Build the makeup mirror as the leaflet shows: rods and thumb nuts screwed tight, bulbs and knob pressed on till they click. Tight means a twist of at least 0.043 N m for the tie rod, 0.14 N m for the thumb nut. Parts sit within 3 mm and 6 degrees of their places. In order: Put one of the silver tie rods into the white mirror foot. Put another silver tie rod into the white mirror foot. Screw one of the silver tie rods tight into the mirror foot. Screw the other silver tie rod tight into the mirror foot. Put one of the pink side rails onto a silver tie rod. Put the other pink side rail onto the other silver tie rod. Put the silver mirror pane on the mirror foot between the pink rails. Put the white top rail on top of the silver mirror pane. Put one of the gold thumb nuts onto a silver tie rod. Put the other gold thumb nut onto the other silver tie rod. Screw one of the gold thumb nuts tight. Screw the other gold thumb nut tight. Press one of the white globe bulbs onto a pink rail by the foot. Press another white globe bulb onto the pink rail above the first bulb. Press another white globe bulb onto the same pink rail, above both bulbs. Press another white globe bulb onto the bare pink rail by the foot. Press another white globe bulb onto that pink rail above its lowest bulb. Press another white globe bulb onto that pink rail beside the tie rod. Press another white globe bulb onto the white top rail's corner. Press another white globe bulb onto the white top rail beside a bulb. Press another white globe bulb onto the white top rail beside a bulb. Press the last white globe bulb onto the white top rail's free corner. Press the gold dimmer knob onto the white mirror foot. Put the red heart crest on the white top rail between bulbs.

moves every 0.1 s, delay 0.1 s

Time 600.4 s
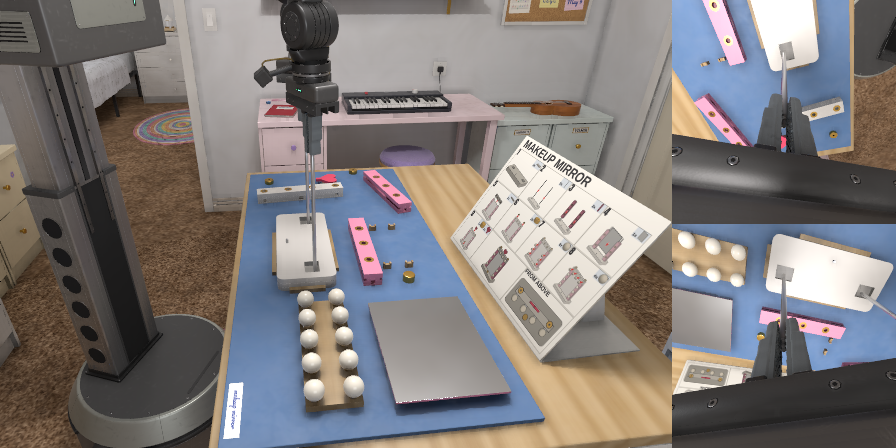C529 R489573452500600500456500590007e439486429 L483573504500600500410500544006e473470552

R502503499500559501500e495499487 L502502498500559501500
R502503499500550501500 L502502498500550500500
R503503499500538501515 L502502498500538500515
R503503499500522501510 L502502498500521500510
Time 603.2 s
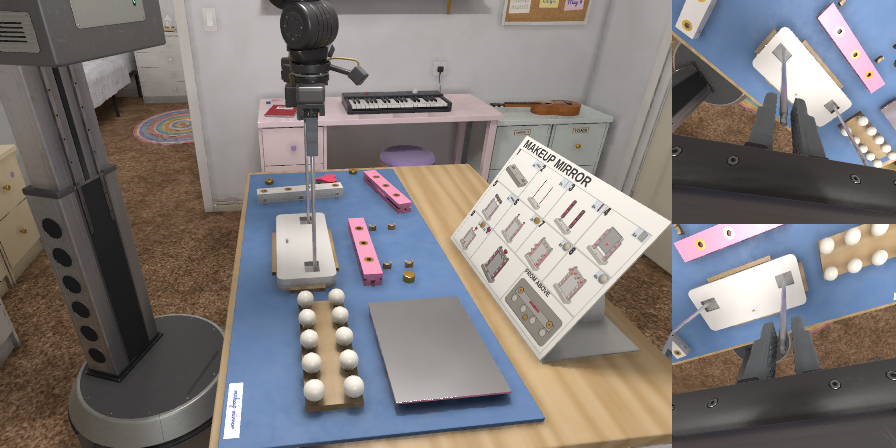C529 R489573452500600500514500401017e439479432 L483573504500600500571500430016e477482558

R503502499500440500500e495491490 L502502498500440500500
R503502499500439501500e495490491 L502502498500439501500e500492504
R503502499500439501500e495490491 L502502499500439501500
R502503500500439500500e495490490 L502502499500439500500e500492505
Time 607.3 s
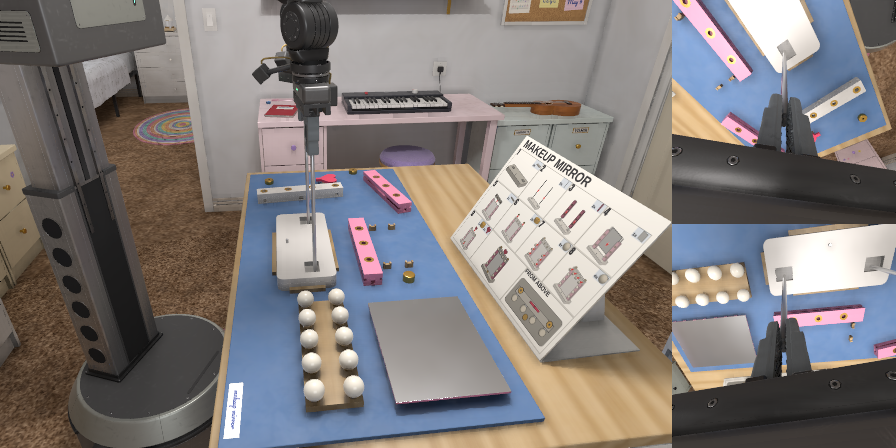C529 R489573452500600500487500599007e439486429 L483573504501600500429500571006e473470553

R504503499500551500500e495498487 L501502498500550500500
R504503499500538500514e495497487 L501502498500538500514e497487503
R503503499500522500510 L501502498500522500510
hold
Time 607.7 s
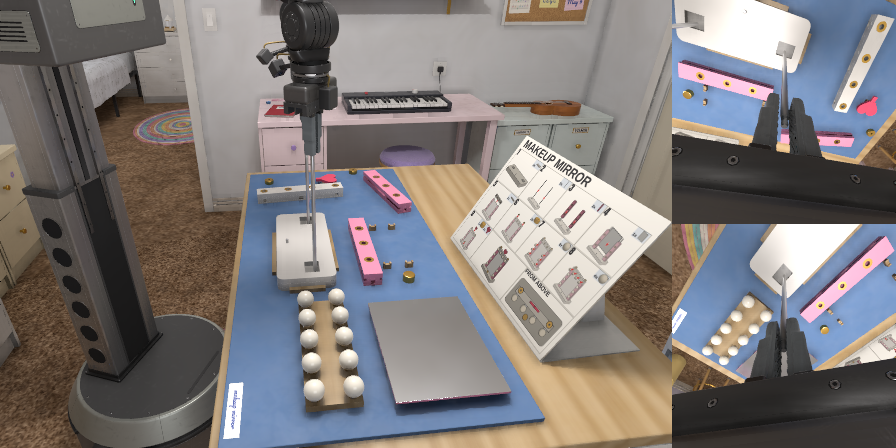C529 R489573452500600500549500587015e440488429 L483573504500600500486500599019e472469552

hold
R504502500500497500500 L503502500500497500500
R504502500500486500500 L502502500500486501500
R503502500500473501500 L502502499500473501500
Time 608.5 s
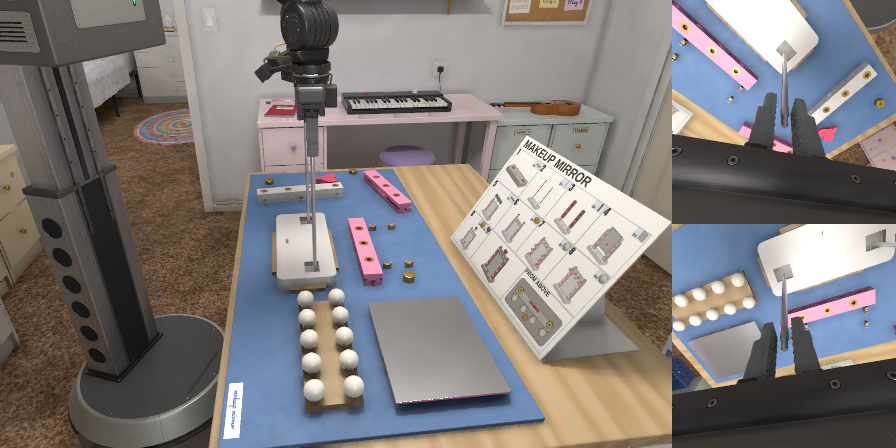C529 R489573452501600500487500599017e439486429 L483573504500600500429500571016e474473554

R502503500500440501500e495477496 L502502499500440500500
R503502500500440500500 L502502499500439500500
R503502499500439500500e494482492 L502502499500439500500
R502503499500440501500e494488490 L502502499500440501500
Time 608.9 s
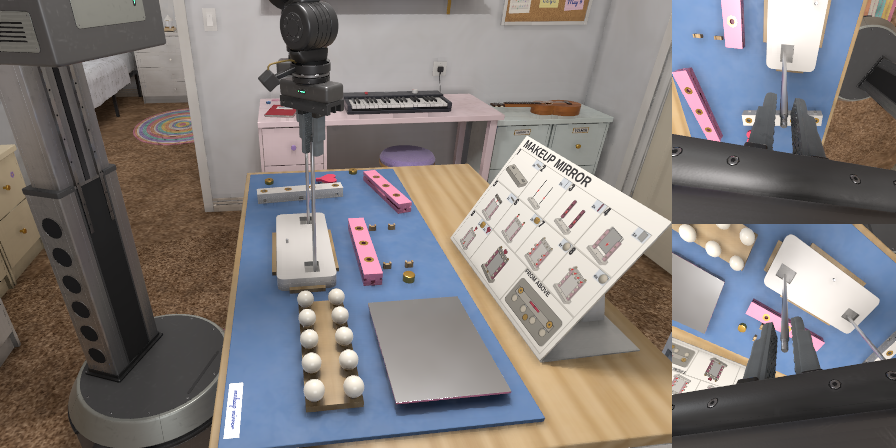C529 R489573452501600500416500554017e439480431 L483573504501600500400501492016e476479557

R503502499500440500500e495491489 L502502498500439501500e503504509
R504502499500439500500e495490490 L502502498500439500500e501496506
R503502499500439500500e495490491 L502502499501440500500e501494505
R503502499500439500500e495490491 L502502499501439500500e500492504
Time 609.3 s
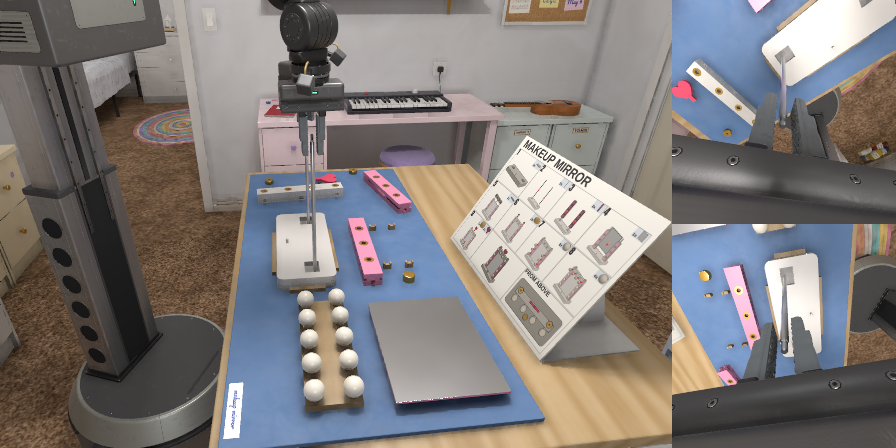C529 R489574452500600500404500471017e439480431 L483573504500600500441500419016e477482558

R503502500500440500500e495492489 L502502499500439501500e501496507
R503503500500440500500e495491490 L501502499500439500500e501493506
R503503499500440500500e495489491 L502502499500439500500e501495506
R502502499500439500500e495489491 L502502499500439500500e500492505
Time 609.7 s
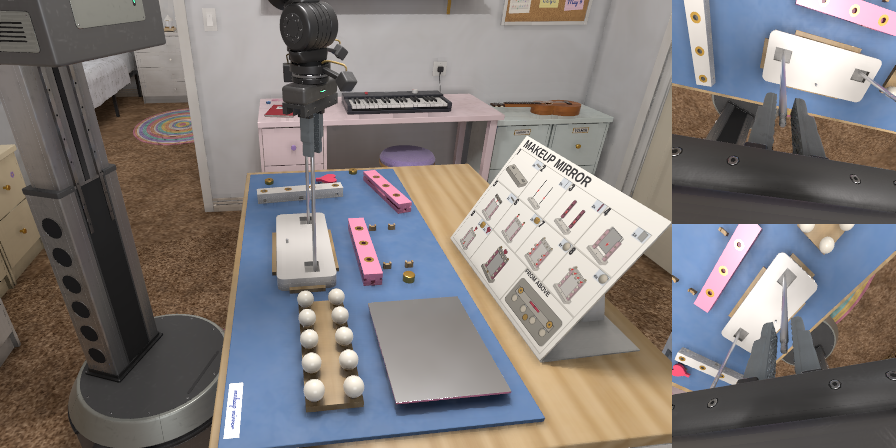C529 R489574452500600501460501408017e439480431 L483573504500600500525500403016e477482558

R502502499500439500500e494491488 L502502499500440501500
R502502499500439500500e495490490 L501502499500439501500e501494506
R503502499500439501500e495490492 L502502499500439500500e501494506
R503502500500439501500e495490492 L502502499500439500500e500491504
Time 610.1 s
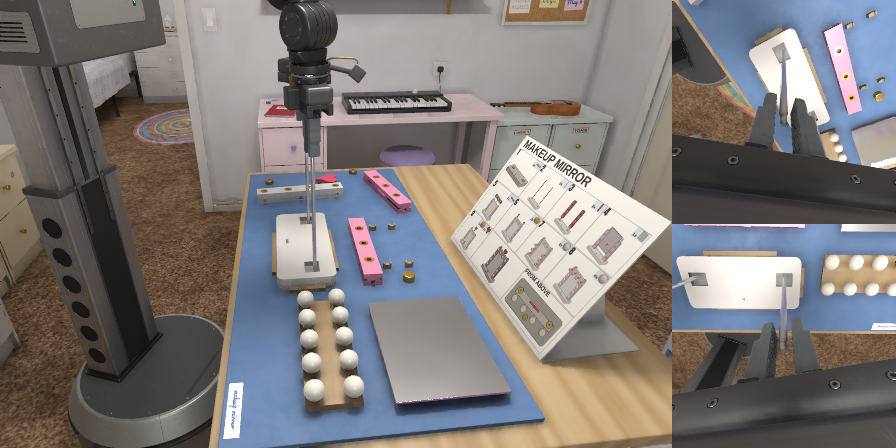C529 R489574452500600500544500410017e439480431 L483573504500600500590500456016e477483558

R503503500500440500500e495490491 L502502499500439501500
R503503499500440500500e495490490 L502501499500439501500e500493504
R503502499500439500500e495490490 L502502499500439500500
R503502499500441500483 L502502498500441500483e500492504
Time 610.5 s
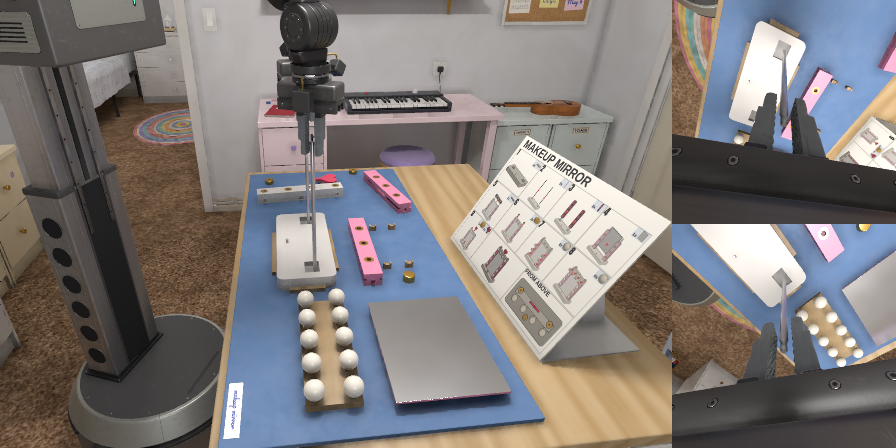C529 R489574452500600500597500476017e439479432 L483573504500600500592500540016e477483558

R502502499500450500500 L502503499500450501500
R502502499500462501500 L502501499500461500500
R503502499500479501500 L501501499500479500500
L502501499500492500500
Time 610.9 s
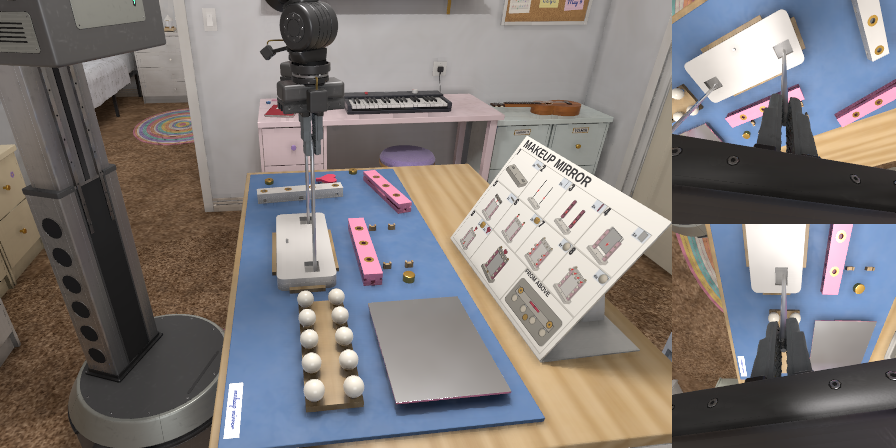C529 R489573452500600500592500539007e439477433 L483573504501600500549500587006e477484559

hold
R502502499500500500500
hold
hold
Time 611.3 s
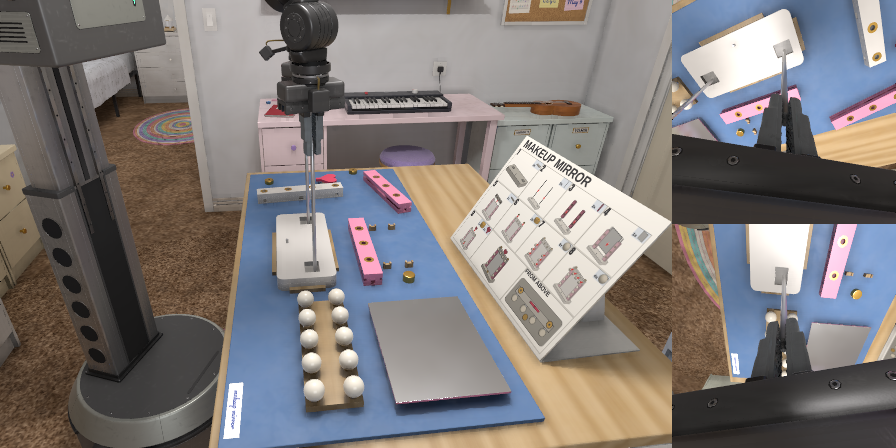C529 R489573452500600500591500542006e439477433 L483573504501600500546500589006e478484559

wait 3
L501501499
hold
hold
R502502500500513500500 L501500499500513501500e499486503
R502502500500529500500 L501500499500528501500
R503502499500544501500 L501501499500544500500
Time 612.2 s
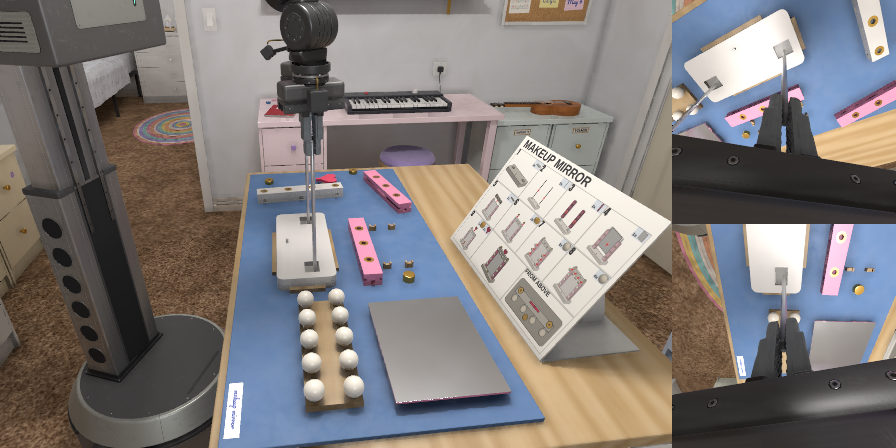C529 R489573452500600500595500531006e439477433 L483573504500600499557500582006e477483559

R503502499500554501500 L501501499501554500500
R503502500500559500500 L501501499501559500500
R503502500500560500500 L501501500500560500500e496478501
R503503500500561500500 L501501500500561500500
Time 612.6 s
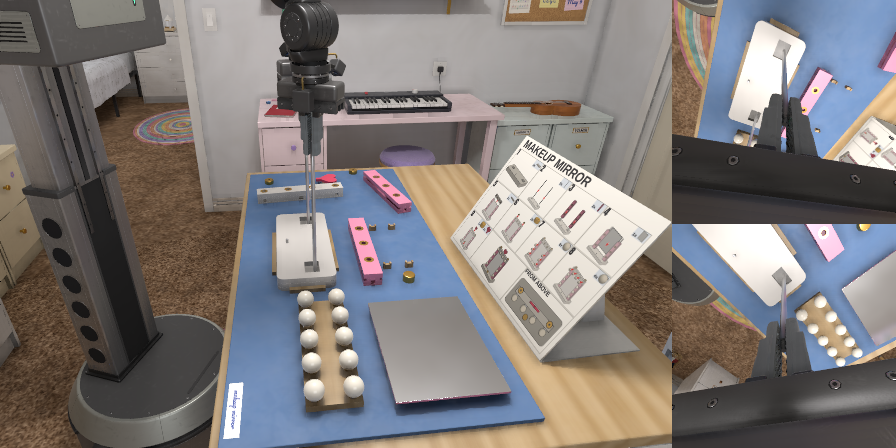C529 R489573452500600500590500456006e439481431 L483573504500600499598500520006e476479557

R504503500501561500500 L502500499501561500500
R504503500501561500500e494500485 L502500499501561500500e493476497
R504503500500561500500e494497485 L502500499501561500500
R503503500500561500500e494494487 L502500499500561499500e495481500
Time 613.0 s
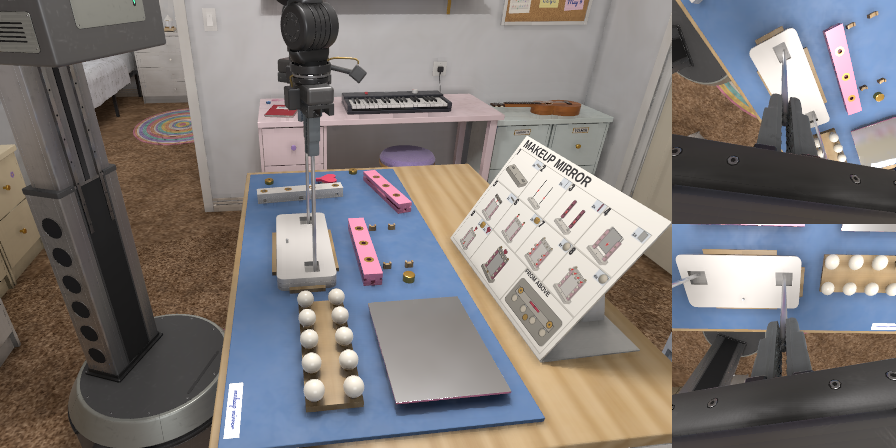C529 R489573452500600500525500403007e439486429 L483573504499600500579500438006e474474555

R503503499500561500500e494493486 L502501499500561499500
R504502499500561500500e495492488 L503500499500561500500e499490506
R504502499500561500500e495492489 L503500499500560500500e500492506
R504502499500561500500e495492489 L502500499500561500500e500492507
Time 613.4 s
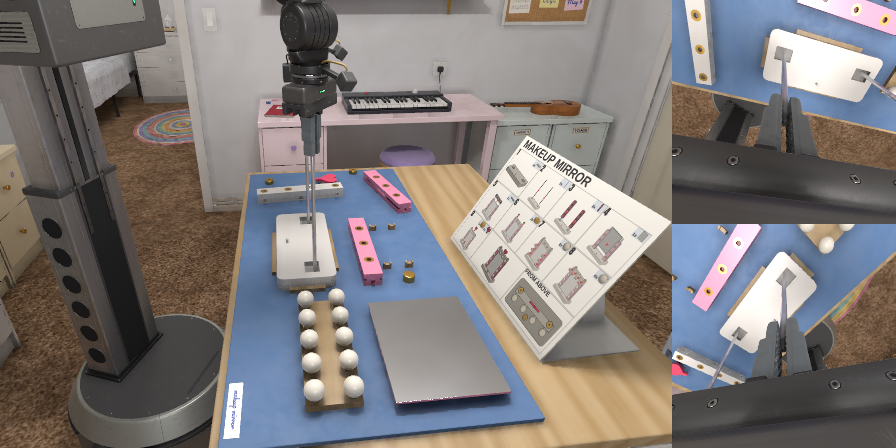C529 R489574452500600500442500419007e439487429 L483573504500600500503500400006e473471553

R504502499500561500500e495493489 L502500499500561500500e500491507
R504502499500561500500e495492489 L501500498500561500500
R504502499500561500500e495491489 L502500498500560500500e499490506
R504502499500560500500e495492489 L502501498500561500500
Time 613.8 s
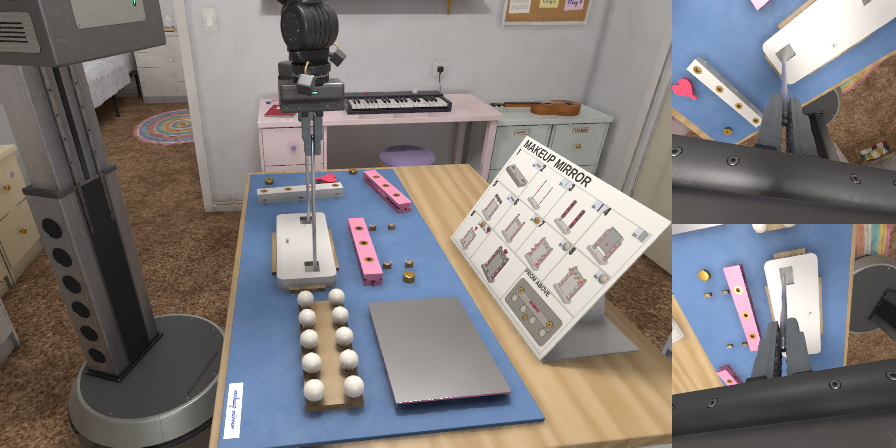C529 R489574452500600500400500492007e439487429 L483573504500600501426500433006e473470553

R503502499500561500500e495492489 L502501499499561500500e501492508
R503502499500560500500e495492488 L501501498499560500500e502494509
R503502499500561500500e495493488 L501501498500560500500e501493508
R503502498500561500500e495492489 L501501498500561500500e500492506
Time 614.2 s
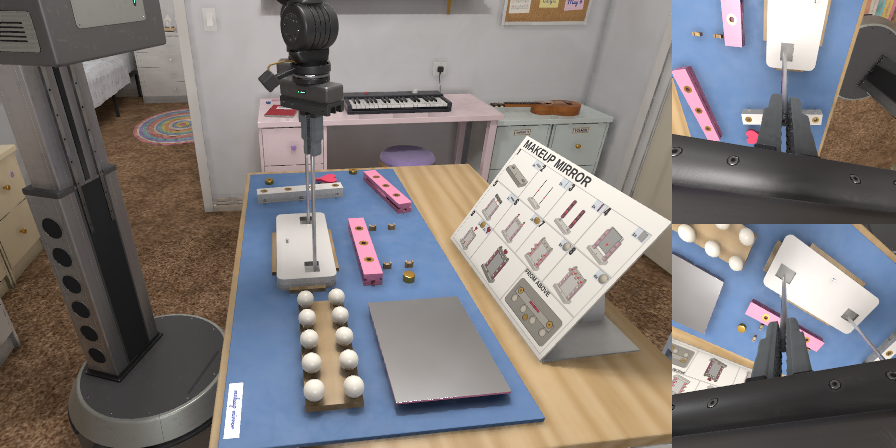C529 R489574452500600500429500571007e439486429 L483573504500600500401500513006e473471553

R503502498500561500500e495491489 L501501498500561500500e499490506
R502502498500561500500e495493488 L501501498500561500500e499490505
R502502499500559500500 L501501498500559500500
R503502499500550500500 L502500498500550500500
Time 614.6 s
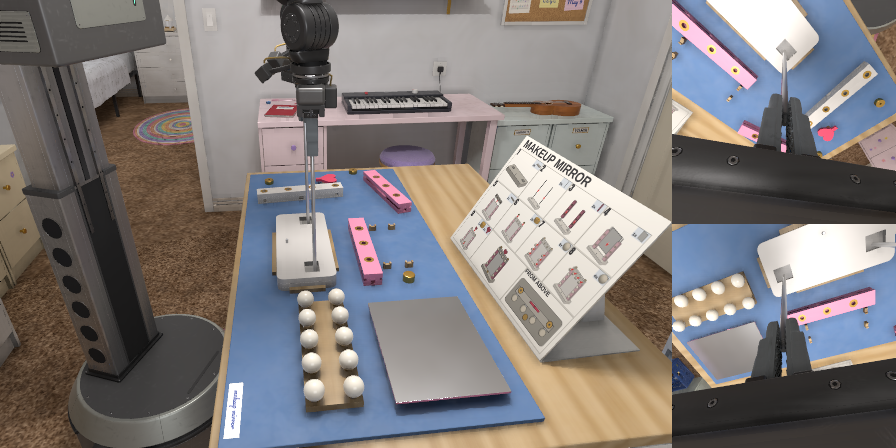C529 R489574452500600500509500600007e439486429 L483573504501600500446500584006e473471553

R503502499500537500515 L501500498500538500514
R503502499500522500510 L501500498500522500510
hold
hold
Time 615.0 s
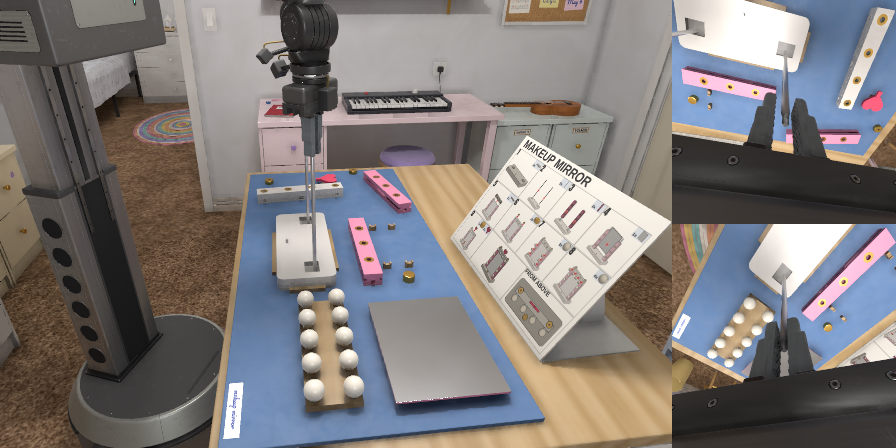C529 R489574452500600500552500585016e439490428 L483573504500600499489501599018e472468552

R503503500500497501500 L502503500501497500500
R504503500500487501500 L503503500501486500500
R504503500500473501500e495485490 L503503499500473501500
R503502500500457500500 L503502499500457500500
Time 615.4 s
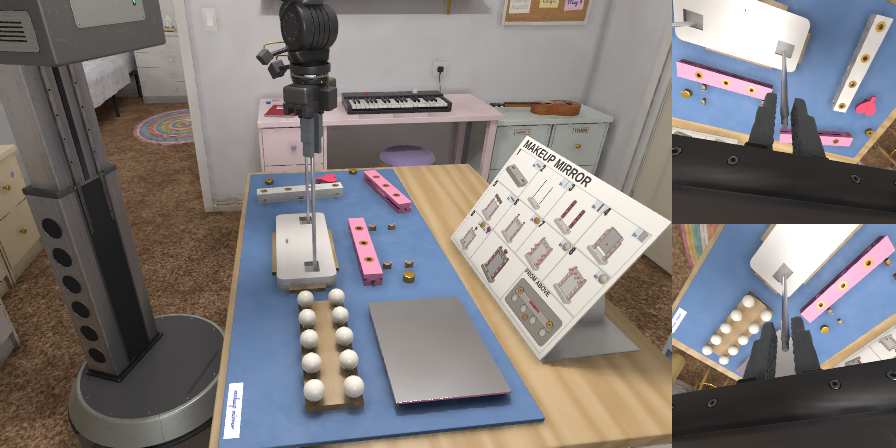C529 R489574451500600500541500591017e439489428 L483573504500600500477500597016e472468552

R502502500500446500500 L502502499500446500500
R503502500500441501500 L501502499500441500500
R503502500500440501500e495477495 L502502499500440500500
R503503500500439500500 L503502499500439500500
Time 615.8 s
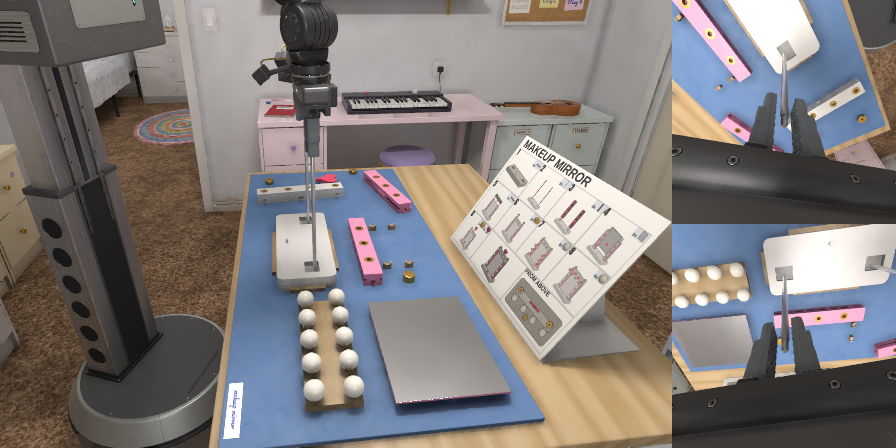C529 R489574452500600500466500594017e439485429 L483573504500600500416500554016e474473554

R503502499500440500500 L502502499500439500500
R503502499500440501500 L502502499500440500500
R503502499500440501500e495486493 L502502498500440500500
R502502500500439500500e495490490 L502502498500439500500
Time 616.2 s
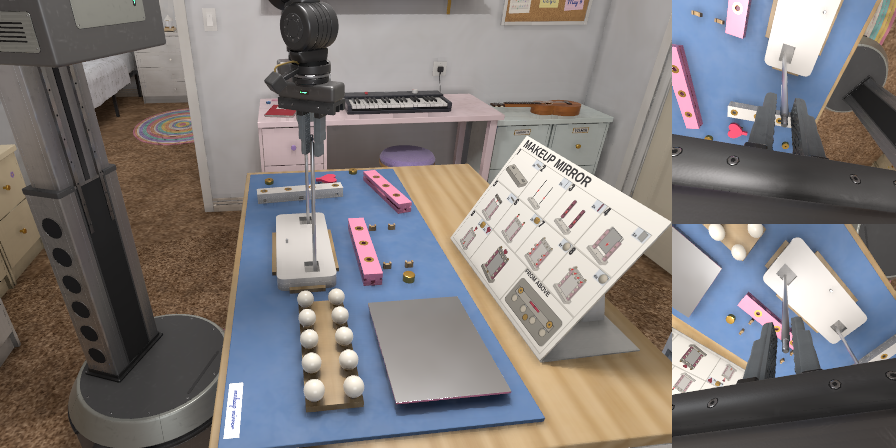C529 R489574452500600500406500535017e439480431 L483573504500600500404500471016e476479557

R503502499500439500500e494490488 L501502498500438501500e502502507
R503503499500439500500e495489490 L502502498500439501500e500495505
R503503499500439500500e495490490 L502502499500440500500e500491504
R503502500500439500500e495490490 L501502499501439500500e500493504
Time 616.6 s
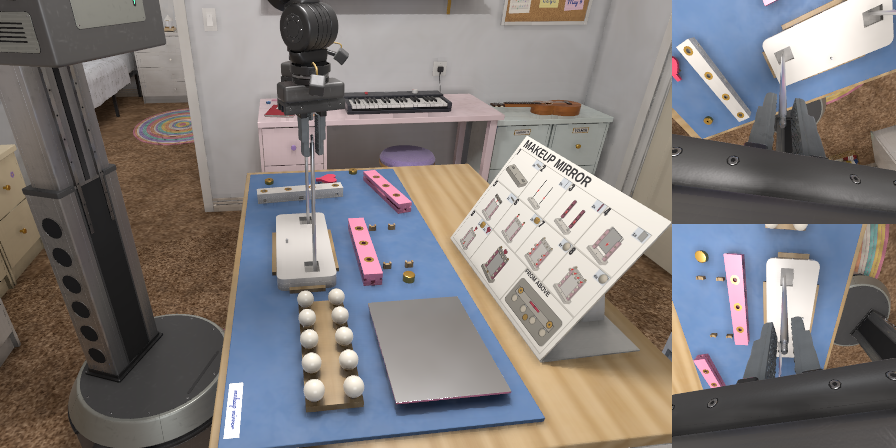C529 R489574452500600500413500451017e439480431 L483573504500600500460500408016e477482558

R503502499500439500500e495491490 L501502499500439500500e501495506
R503502499500439500500e495490491 L501502499500439500500e501495506
R503502499500439500500e495490490 L502501499500439501500e501494507
R502502500500439500500e495489491 L502501499500438501500e501494506
